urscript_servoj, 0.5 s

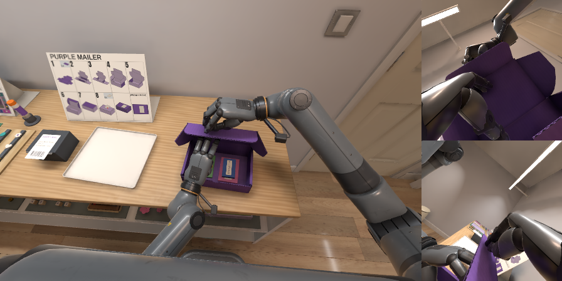R joints 24 37 -24 118 104 -59 -49, 458 35 1080, -4 65 -76, -5 76 65, 0, tips 15 46 121, 24 51 125, 6 51 125, -13 48 121. L joints -25 13 -41 116 41 25 -49, 467 24 955, 90 -26 -36, -34 10 -93, 96, tips 17 13 122, 29 -104 124, 6 -107 125, -18 -107 121. Torso joints 734. Base. Camera 123 5 1479, 59 5 -81, 8 -100 0
servoj([0.4181, 0.6457, -0.4233, 2.0556, 1.8205, -1.0362, -0.8536]) # right
rq_move(255) # right
set_thumb([0.015, 0.046, 0.121]) # right
set_index([0.024, 0.051, 0.125]) # right
set_middle([0.006, 0.051, 0.125]) # right
set_ring([-0.013, 0.048, 0.121]) # right
servoj([-0.4358, 0.2228, -0.7101, 2.0258, 0.7151, 0.4337, -0.8485]) # left
rq_move(0) # left
set_thumb([0.017, 0.013, 0.122]) # left
set_index([0.029, -0.104, 0.124]) # left
set_middle([0.006, -0.107, 0.125]) # left
set_ring([-0.018, -0.107, 0.121]) # left
set_torso([0.734])
set_base([0.000, 0.000, 0.0000])

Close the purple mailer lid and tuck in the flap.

servoj([0.4160, 0.6450, -0.4260, 2.0543, 1.8200, -1.0370, -0.8546]) # right
set_thumb([0.019, 0.055, 0.118]) # right
set_index([0.023, 0.043, 0.122]) # right
set_middle([0.006, 0.047, 0.123]) # right
set_ring([-0.013, 0.052, 0.121]) # right
servoj([-0.4351, 0.2199, -0.7064, 2.0294, 0.7162, 0.4243, -0.8503]) # left
set_index([0.029, -0.107, 0.123]) # left
set_ring([-0.019, -0.112, 0.119]) # left
set_base([0.000, 0.000, 0.0002])
